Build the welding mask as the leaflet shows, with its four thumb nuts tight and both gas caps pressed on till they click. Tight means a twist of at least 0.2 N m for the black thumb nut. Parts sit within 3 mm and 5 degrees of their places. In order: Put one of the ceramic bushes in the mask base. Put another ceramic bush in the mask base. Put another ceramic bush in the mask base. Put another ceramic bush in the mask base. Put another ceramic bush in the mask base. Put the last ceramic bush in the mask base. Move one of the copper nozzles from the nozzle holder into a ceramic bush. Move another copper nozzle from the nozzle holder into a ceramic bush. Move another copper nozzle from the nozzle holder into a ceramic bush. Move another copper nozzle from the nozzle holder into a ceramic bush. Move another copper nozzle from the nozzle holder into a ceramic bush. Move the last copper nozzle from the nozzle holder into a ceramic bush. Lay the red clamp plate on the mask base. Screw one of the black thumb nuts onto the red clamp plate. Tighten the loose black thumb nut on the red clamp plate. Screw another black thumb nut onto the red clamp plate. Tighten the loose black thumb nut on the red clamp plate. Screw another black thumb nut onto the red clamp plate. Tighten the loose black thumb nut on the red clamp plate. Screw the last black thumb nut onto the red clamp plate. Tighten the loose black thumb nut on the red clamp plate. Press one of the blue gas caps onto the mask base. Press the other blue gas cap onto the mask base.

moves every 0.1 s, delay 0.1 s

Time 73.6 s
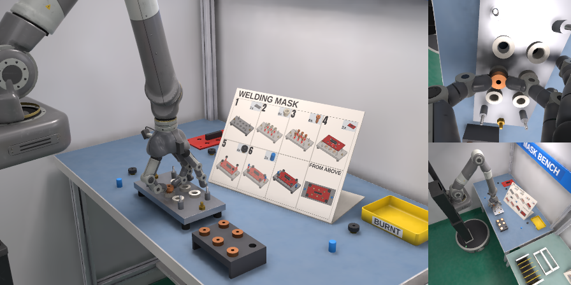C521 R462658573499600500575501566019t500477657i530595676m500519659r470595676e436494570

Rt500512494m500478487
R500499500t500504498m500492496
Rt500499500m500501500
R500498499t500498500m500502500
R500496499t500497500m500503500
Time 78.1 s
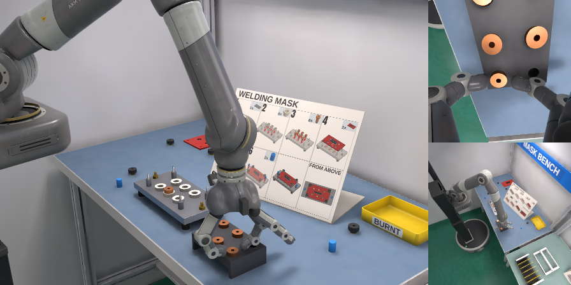C521 R503661496500600500592500539031t500472658i530625657m500526660r470625657e460508528

Rt500502500m500496501
Rt500502500m500496501
Rt500503500m500496500
Rt500504500m500495500
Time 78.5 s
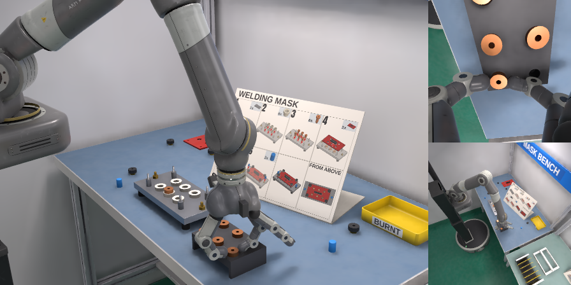C521 R503661496500600500592500539024t500474658i530625657m500521660r470625657e460509528

Rt500499500m500499500
Rt500505497i500498502m500490495r500497503
Rt500512494i500495505m500480489r500493506
Rt500517491i500491507m500474484
R500499501i500491507r500492506
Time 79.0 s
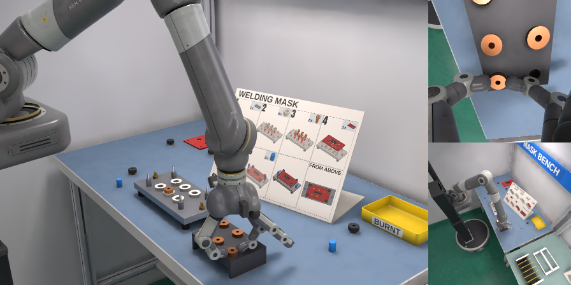C521 R503662496500600500592500539019t500475657i530621660m500518658r470621661e460509528

R499488501t500518492i500492506m500474485r500492506
R500476500t500517492i500492505r500492506
R499470500i500492505r500492505
R499468502500499500500i500492505m500473483r500492505
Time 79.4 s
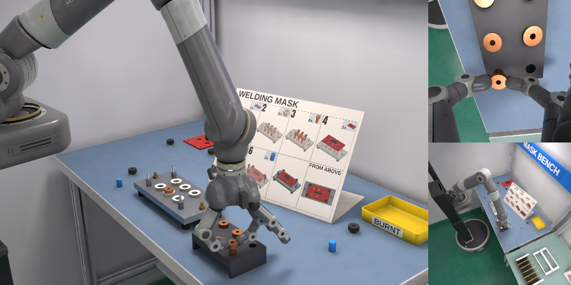C521 R503655496500600500592499539018t500477657i530610668m500518659r470611667e458505529

R497465509500497500500i500492505r500492505
R492465519500495501500i500492505r500492505
R486474532499494501500i500493504r500493504
R481487542499494501500
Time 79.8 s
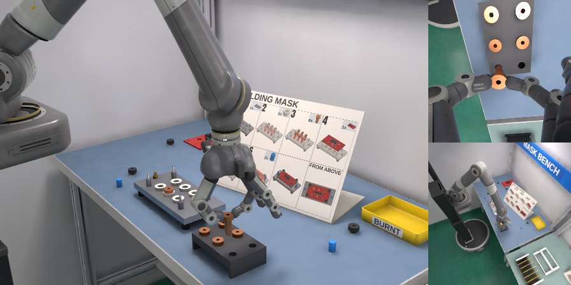C521 R500640502501600500590499544018t500477657i530601674m500518659r470602673e449495533

R479495547500494501500
R479498548500494501500
R479500548500494501500i500499500r500498501e485490525
R479500548500494501500e485492524
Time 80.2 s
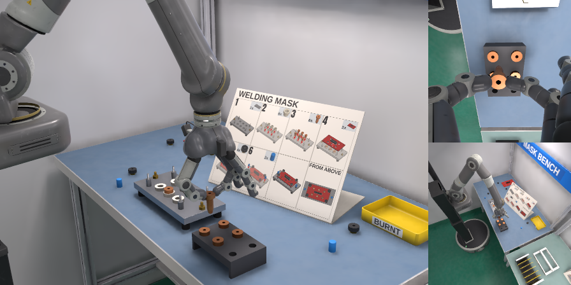C521 R490638522500600499585500552018t500477657i530598675m500518659r470599675e440487543

R480500548500493500500i500498500e484492521
R479500547500493500500i500497501e484493521
R479500547501494501500e484494521
R479501548501494501500e485496520
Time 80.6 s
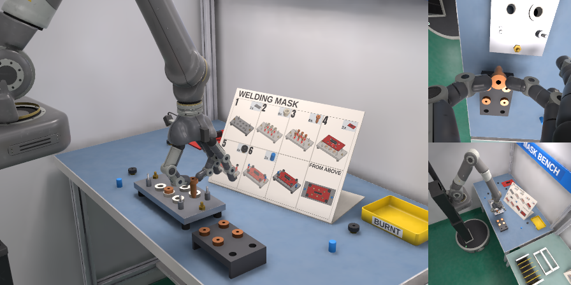C521 R479638543500600499580500561018t500477657i530595676m500518659r470597676e432484553

R480506546500494501500
R481513541500494501500
R488521528501495500500
R495523513501496500500
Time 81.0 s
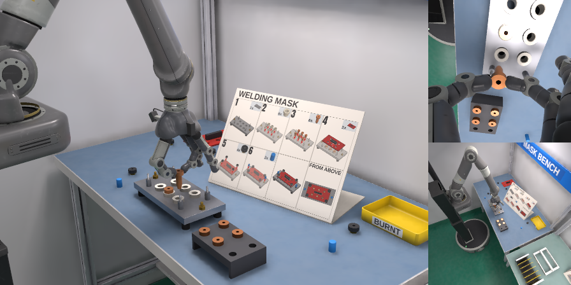C521 R470643562499600499574501568018t500477657i530594676m500518659r470597676e427484562

R498514503
R499504500
hold
R500499500
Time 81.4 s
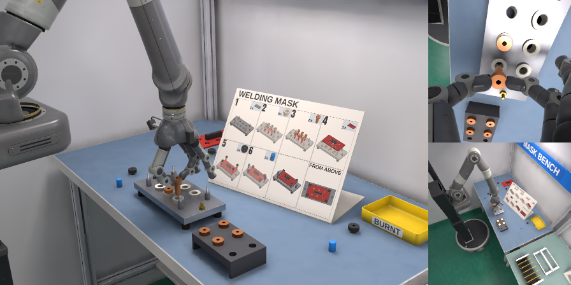C521 R469648563499600500572501569018t500477657i530594676m500518659r470597676e432487564

hold
hold
hold
R501500499
hold
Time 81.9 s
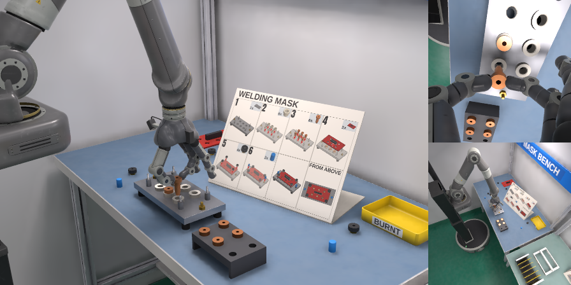C521 R469648563499600500572501569018t500477657i530594676m500518659r470597676e432487563

hold
hold
R499502500
R499506500500500499500
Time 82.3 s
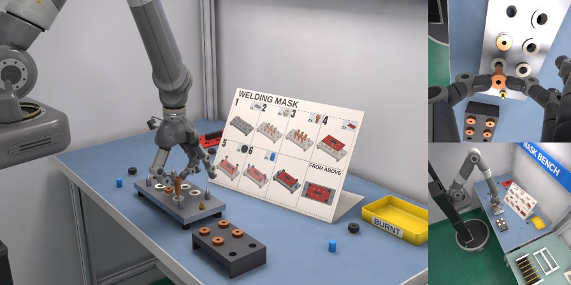C521 R469648563499600500572501569018t500477657i530594676m500518659r470597676e432487563

R500507500
R500508500
R500511500
R500514500
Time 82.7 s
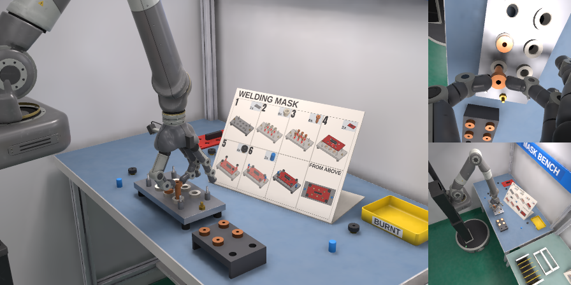C521 R469652563500600500572500569018t500477657i530594676m500518659r470597676e434489563

R500515500
R500514501
R500508500
R500502500
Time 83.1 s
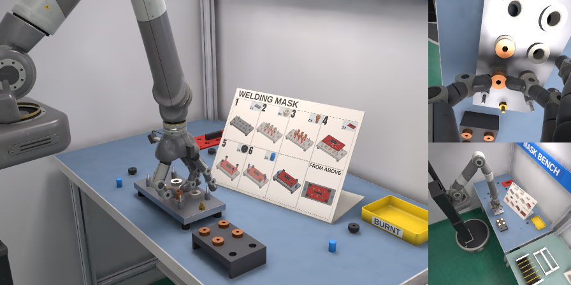C521 R469658563500600500572501569018t500477657i530594676m500518659r470597676e440494563

hold
hold
hold
Rt500512494m500479487
R499499500t500504498m500492496
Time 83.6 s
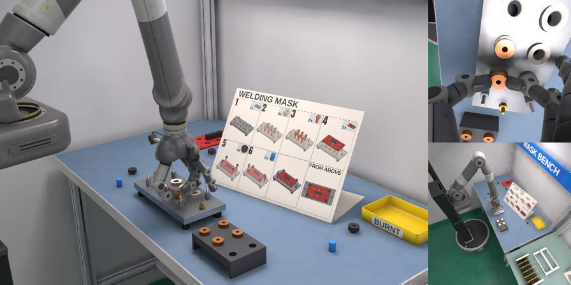C521 R469658563500600500572500569018t500477657i530594676m500518659r470597676e441494563

Rt500499500m500500501
R500498500t500498500m500502500
R500496500t500497500m500503500
R500495500t500495500i500504498m500506500r500503498
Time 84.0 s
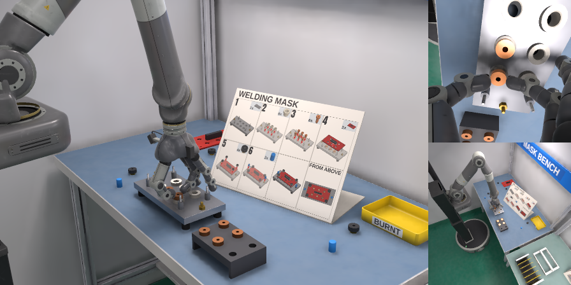C521 R469657563500600500572500569021t500475657i530594676m500520660r470597676e441494563

R500493500t500493500i500516492m500510500r500515491
R500492500i500520489r500520487
R500495500i500519488
Rt500498501i500514490r500514490
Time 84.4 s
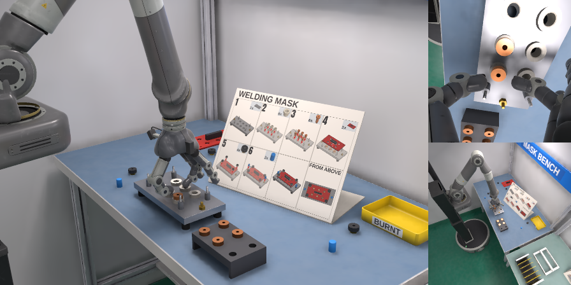C521 R469654563500600500572500569036t500469657i530610668m500529660r470612667e438492563

Ri500511491r500509493
Ri500507494r500506495
R500497499i500503497r500502498
R503487496500497500500i500505496r500504496
